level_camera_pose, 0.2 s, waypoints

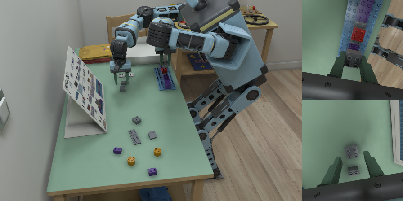R -172 838 1381, 0 100 0, -99 0 -13, 49. L 69 771 1463, -1 100 -1, 99 1 15, 31. Base. Camera 893, -1 57 82, 100 1 0
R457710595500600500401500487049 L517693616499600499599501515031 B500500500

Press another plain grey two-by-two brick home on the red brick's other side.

L517701617500600500599500512000
